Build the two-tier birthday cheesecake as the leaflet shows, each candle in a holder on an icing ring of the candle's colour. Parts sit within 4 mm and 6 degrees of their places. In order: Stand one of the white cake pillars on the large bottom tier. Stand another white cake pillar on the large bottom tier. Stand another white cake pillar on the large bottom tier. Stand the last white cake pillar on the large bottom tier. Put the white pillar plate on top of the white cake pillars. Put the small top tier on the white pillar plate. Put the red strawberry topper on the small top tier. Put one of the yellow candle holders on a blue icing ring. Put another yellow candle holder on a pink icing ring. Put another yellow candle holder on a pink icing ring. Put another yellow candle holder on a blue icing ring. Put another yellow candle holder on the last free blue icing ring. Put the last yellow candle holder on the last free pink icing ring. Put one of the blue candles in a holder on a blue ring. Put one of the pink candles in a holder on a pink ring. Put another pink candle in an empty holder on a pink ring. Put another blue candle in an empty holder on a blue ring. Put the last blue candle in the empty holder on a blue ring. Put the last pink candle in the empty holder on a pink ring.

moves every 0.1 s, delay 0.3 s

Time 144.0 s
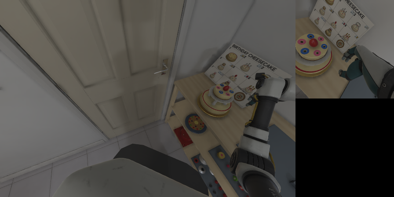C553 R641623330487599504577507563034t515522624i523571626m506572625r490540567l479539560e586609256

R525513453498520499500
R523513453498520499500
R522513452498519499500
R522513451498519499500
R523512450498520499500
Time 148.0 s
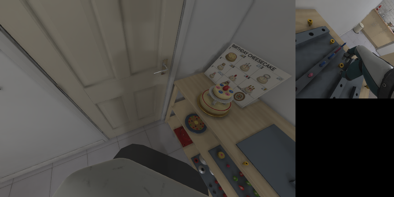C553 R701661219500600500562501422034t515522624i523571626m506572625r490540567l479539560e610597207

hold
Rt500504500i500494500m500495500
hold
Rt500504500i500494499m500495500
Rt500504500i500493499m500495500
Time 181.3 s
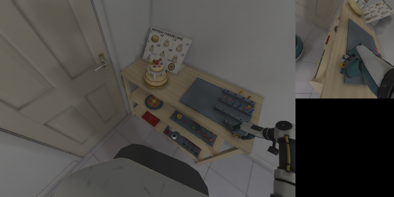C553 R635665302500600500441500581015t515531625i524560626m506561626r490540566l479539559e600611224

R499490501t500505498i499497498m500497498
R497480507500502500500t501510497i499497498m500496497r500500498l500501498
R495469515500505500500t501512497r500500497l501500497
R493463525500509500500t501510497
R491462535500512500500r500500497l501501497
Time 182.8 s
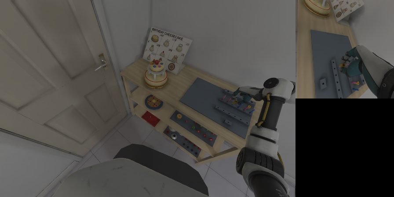C553 R627628341499600500483500599008t516534624i524556625m506558625r490540558l479540552e590606256

R499497501r499501499
hold
hold
Rt500508498i499495498r500502499l500501500
B502499506
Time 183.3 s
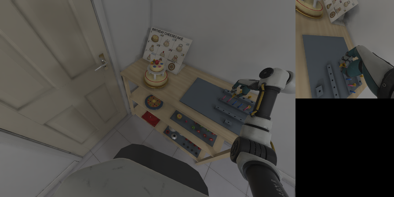C553 R626623347500600500489500599008t515534624i524556626m506558625r490542557l478541551e587603264

B504497517
B507494530
B511492542
B514490552
B517489562
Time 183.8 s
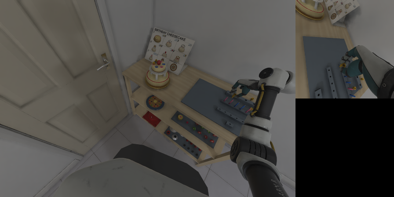C553 R627623347500600500489500599008t515533624i524555625m506558625r490543556l478542551e587603264

B518488568
B520487574
B521487578
B521487579
B521486579
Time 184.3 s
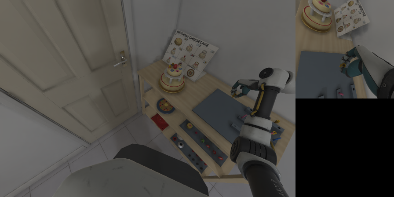C553 R626624347500600500489500599008t515533624i524555625m506558625r490543556l478542551e586603261

B520487575
B518488569
B516489561
B514490554
B511493542
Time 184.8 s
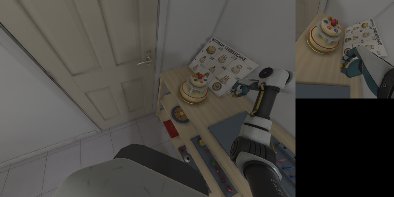C553 R626624347500600500489500599008t515533624i524555625m506558625r490543556l478542551e586603262

B508495531
B505496519
hold
hold
hold
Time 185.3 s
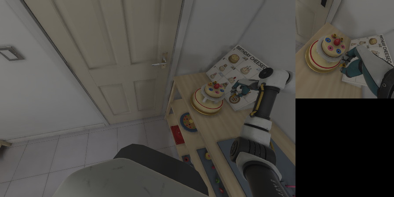C553 R626624347500600499489501599008t515533624i524555625m506558625r490543556l478542551e586603263

hold
hold
R498496505500502500500
R496492510500504499500
R492487521500507499500
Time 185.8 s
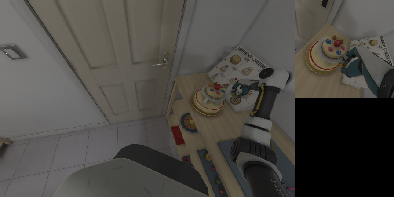C553 R626623347500600500489500599008t515533624i524555625m506558625r490543556l478542551e587603264

R489485530500511499500
R486490538500513498500
R486497540501514498500t501511497i498496499
R488502532501511498500t501512497i498495499m500494498
R492503520500507498500t501512496
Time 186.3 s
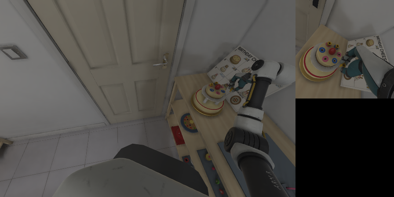C553 R623619357501600499502500600008t515533624i524555625m506558625r490543556l478542551e582599272

R496502508m500494497
Rt500509497
R499498499501501500500t500507498i499495498m500495498
hold
Rt500508498
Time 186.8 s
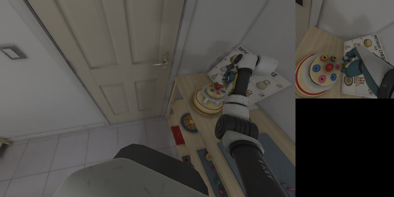C553 R620621369503600499515500599007t515534624i524556626m506558626r490543556l478542551e574592281

R497501499
R497504499500500501500
R497506499
R498506499
R498506500
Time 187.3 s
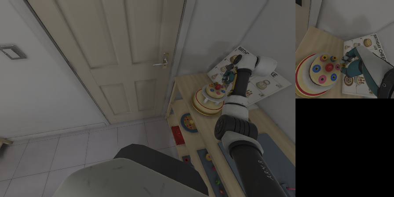C553 R620621369503600500516500599008t515533624i524555626m506558626r490543556l478542551e574593281

R498506500
R498504500
hold
hold
R499498499
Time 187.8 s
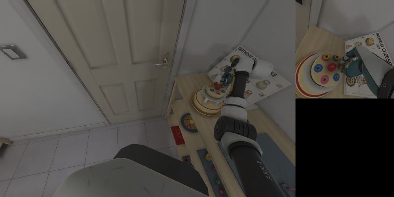C553 R619625369502600500516500599008t515533624i524555626m506558626r490543556l478542551e574594280

hold
hold
R499501500
R500504500t500507498i499497499m500497498
R500504500t500502500i500499500m500499500
Rt500499500i500501500m500501500
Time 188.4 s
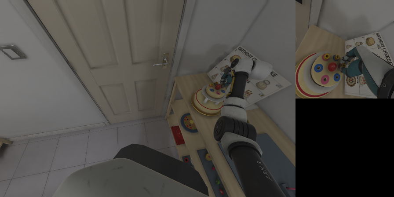C553 R619626369502600500516500599008t515533624i524555626m506558626r490543556l478542551e573594280

Rt500497500i500503500m500503500
Rt500495500i500505500m500505500
Rt500491500i501514500m500511500r500498504l501498503
Rt500493500i500511500m500508500r500499503l500499503
Rt500498500i500507500m500504500r500498507l500499504
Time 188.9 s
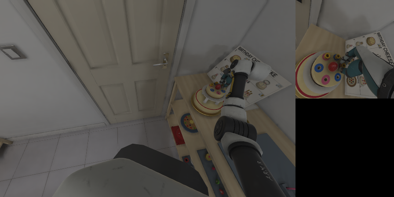C553 R620627369502600500516500599011t515531625i524556626m506559626r490543556l478542551e574594280

Rt500502500r500499504l500499502
Ri500499500r500500504l501498504
Rr500500502l501499504
Rr500500502l501499504
Rr500500502l500500502
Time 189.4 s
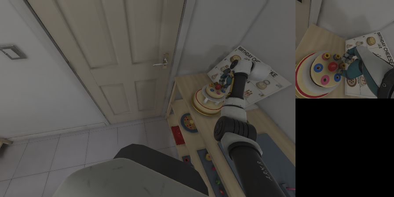C553 R620628369502600500516500599028t515525625i524568626m506568626r490541562l478541555e574594280

R498491499r500500502
R499483498t500496500i500504500m500504500r500499501
R501477495501501500500r500499501
R504477491500502500500
R503484493500502500500
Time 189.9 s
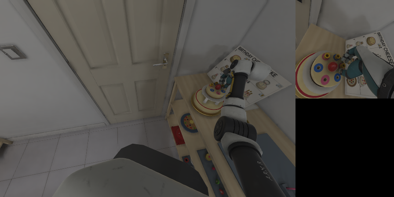C553 R620627369502600500516500599026t515526625i524567626m506567626r490541565l478539559e574594280

hold
hold
hold
R498498499
hold
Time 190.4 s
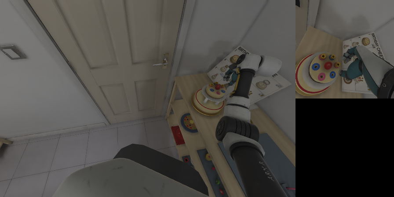C553 R621619367502600500518499598034t515522625i524571626m506571626r490540566l478539559e575594280

hold
R502500494500501500500
R507501487500504500500
R514504476500507500500
R520506467500510500500
R525510458500512500500
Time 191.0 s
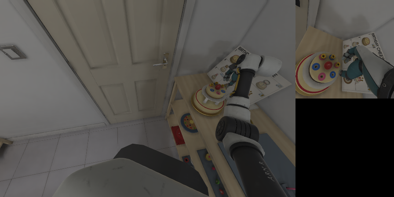C553 R621619366502600500519499598034t515522625i524571626m506571626r490540566l478539559e575594279

R527512453500514500500
R529512451500514500500
R529511452500514500500
R530511451500515500500
R530511451500515500500
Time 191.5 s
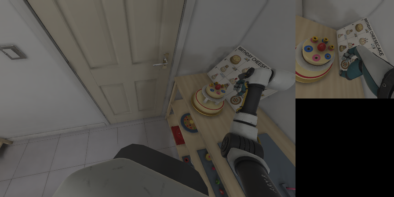C553 R633624349502600500537499593034t515522625i524571626m506571626r490540566l478539559e581605266

R530511450500515500500
R528511451500514501500
R528512452499514501500
R530513452500514500500
R530513452500514500500
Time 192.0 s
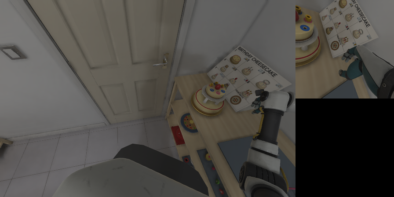C553 R649631324502600500560499580034t515522625i524571626m506571626r490540566l478539559e592612243

R530513451500515500500
R530513451500515500500
R531513450500515500500
R530512451500514500500
R529512451500514500500
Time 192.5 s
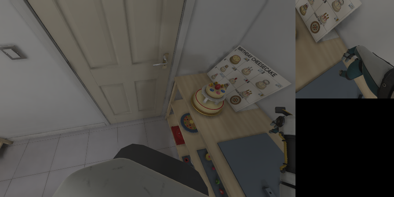C553 R665638299501600500578499562034t515522625i524571626m506571626r490540566l478539559e602608218

R530512451500515500500
R531511452499515500500
R531511452499514500500
R531511452500514500500
R531511451500515499500
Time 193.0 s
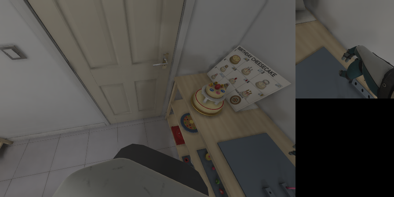C553 R681646274500600500592500540034t515522625i524571626m506571626r490540566l478539559e610596199

R530510451500515499500
R530511451500515500500
R529511452500514500500
R527511455499513500500
R525510459499512499500
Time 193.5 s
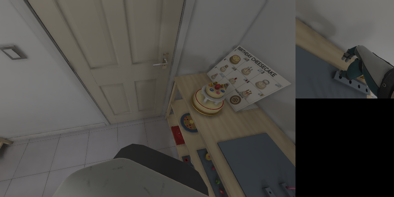C553 R698652249500600500599500514034t515522625i524571626m506571626r490540566l478539559e612588193

R518508470500509499500
R509506481500506500500
R503501492499503500500
hold
hold
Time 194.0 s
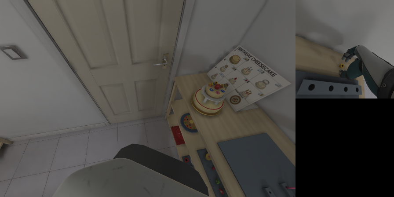C553 R713658227500600501600500492034t515522625i524571626m506571626r490540566l478539559e613592201

hold
R497498500
R497500500
R496504501
R495507502
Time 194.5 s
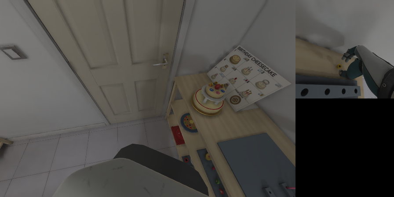C553 R714659225500600500599500490034t515522625i524571626m506571626r490540566l478539559e613592205

R496510502
R497509501
R497507501
R497503500
hold
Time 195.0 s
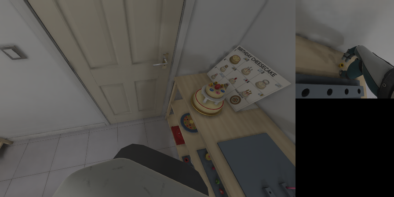C553 R714664225499600500599501490034t515522625i524571626m506571626r490540566l478539559e612594208

hold
hold
Rt500507500i500494500m500494500
hold
Rt500507500i500494500m500494500
Rt500506500i500493500m500494500
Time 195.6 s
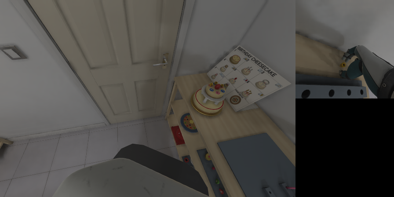C553 R714666225500600500599500490034t515522625i524571626m506571626r490540566l478539559e612595212

Rt500505500i500494500m500494500
Rt500505500i500493500m500494500
Rt500505499i500493499m500494499
Rt500501499i500498499m500494499
R497495501m500494499
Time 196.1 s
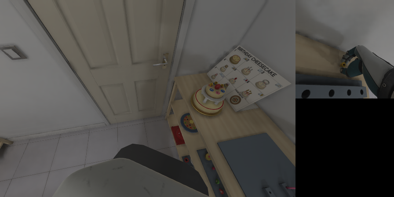C553 R714666225500600500599500490014t515532625i524561626m506561626r490540566l478539559e612595212

R497490502t501505499i499497499m500499499
R496483506500498499500t501511497i499495499m500499498r500500498l501500498
R495476512500495499500t500510498m500500499r500500497
R493475523500491500500m500497499l501500497
R492478535500487500500t500508498r500500497
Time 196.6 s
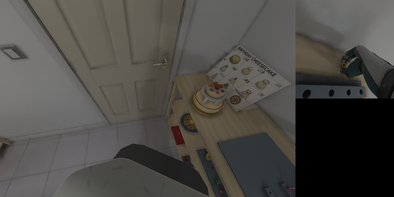C553 R714664225500600500599500490009t515533624i524558625m506557625r490540566l478539559e612595211

R490484542500485500500i498494498m500495498r500500497l501500497
R490486544500485500500t501509497
R490489538500486501500r500500497l500501498
R491491528501489501500l500500498
R494493515501494500500r500501497l500500498
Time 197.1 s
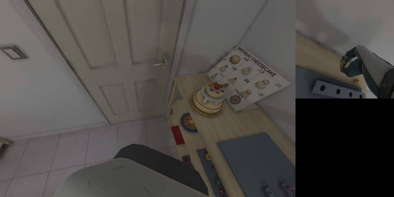C553 R711655241501600500600499510008t515535624i524558626m506558625r490540561l479539555e613593205

R496495506t501510497l500501498
Rr500501498
R498498499500500500500
Ri499493498m500495498r499501499l500501499
hold
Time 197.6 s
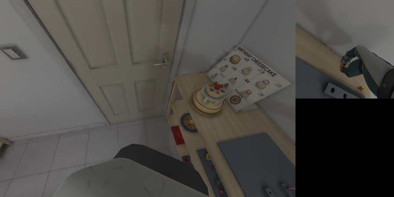C553 R709652251500600500597500523008t515535624i524558626m506557625r490541558l479540552e613594208

R498498500t501511497l500501499
Rr500501499
R497498500
Rr500501499
hold
R498497501
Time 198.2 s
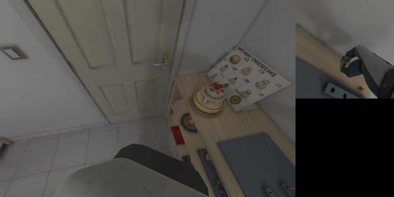C553 R709652251500600500597500523008t515535624i524557626m506557625r490542557l478542551e613594208

hold
R498498500
R497498500
R494497503500498500500
R490495508500495500500
R483491516500491500500
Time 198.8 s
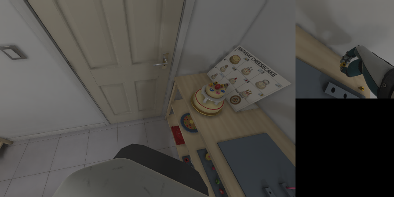C553 R708652251500600500597500523008t515535624i524557626m506557625r490543556l478542551e613594207

R476488523500487500500
R470486530500483500500
R467486533501481500500
R464486535501481501500
R463486535501480501500
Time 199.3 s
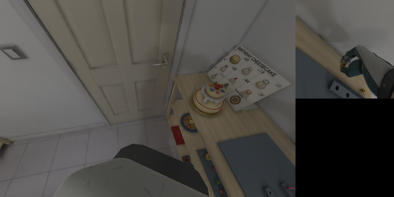C553 R702650258500600500594500534008t515535624i524557626m506557625r490543556l478542551e613592202

R463487536500480501500
R462487535500480501500
R463486535501480501500
R463485535501480500500
R464486536501480500500
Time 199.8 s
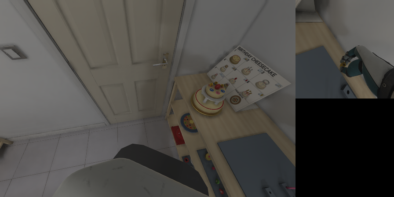C553 R685643275500600500577500564008t515535624i524557626m506557625r490543556l478542551e613590198

R465486538501480501500
R466486538500481501500
R465486538500480500500
R466486536501480500500
R467485535501480501500
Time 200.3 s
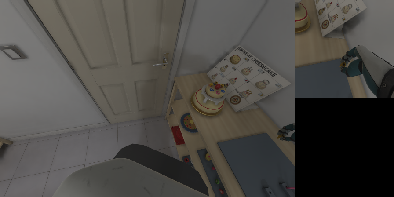C553 R667637293499600501550499587008t515535624i524557626m506557625r490543556l478542551e611596205

R466484535501480501500
R465485535500481500500
R465487535500481500500
R465488535500481500500
R464487535501480500500
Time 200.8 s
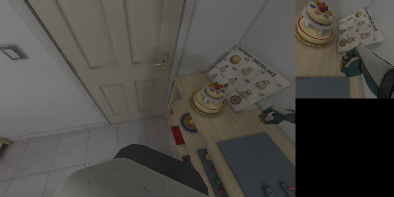C553 R649630312498600502516499599008t515535624i524557626m506557625r490543556l478542551e606604223

R464486534501480500500
R464484535501480501500
R464484536500481501500
R464484537500481500500
R465486536500481500500
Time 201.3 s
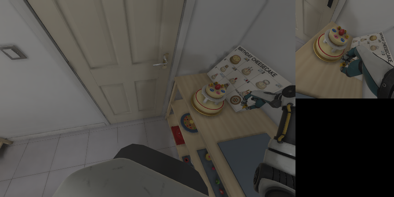C553 R632624330498600501481498598008t515535624i524557626m506557625r490543556l478542551e597606246

R464487535501480500500
R464489534501480500500
R467496530501482500500
R472503526501484500500
R480509518500489500500
